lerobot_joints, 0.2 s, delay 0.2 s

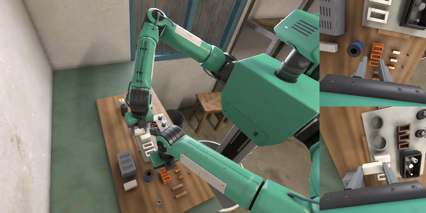R joints -60 140 51 107 108 -67 -26, 563 -220 111, 0 0 -100, -99 14 0, 49. L joints 104 12 -109 95 -77 73 -20, 552 -27 91, 0 1 -100, -99 14 0, 28. Torso joints 554. Base. Camera 764 166 725, -43 -55 -71, -85 52 11
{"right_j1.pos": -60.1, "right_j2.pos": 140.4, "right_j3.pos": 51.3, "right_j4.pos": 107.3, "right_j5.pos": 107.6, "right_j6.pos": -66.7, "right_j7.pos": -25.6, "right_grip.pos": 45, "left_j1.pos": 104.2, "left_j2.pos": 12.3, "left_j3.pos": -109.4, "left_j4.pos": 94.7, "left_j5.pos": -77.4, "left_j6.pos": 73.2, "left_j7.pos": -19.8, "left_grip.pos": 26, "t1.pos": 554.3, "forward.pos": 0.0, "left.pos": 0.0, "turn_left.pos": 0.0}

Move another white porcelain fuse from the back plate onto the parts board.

{"right_j1.pos": -62.4, "right_j2.pos": 136.2, "right_j3.pos": 48.3, "right_j4.pos": 100.5, "right_j5.pos": 106.6, "right_j6.pos": -66.1, "right_j7.pos": -35.9, "right_grip.pos": 37, "left_j1.pos": 104.3, "left_j2.pos": 2.0, "left_j3.pos": -107.5, "left_j4.pos": 94.6, "left_j5.pos": -76.7, "left_j6.pos": 72.3, "left_j7.pos": -9.7, "left_grip.pos": 26, "t1.pos": 554.8, "forward.pos": 0.0, "left.pos": 0.0, "turn_left.pos": 0.0}
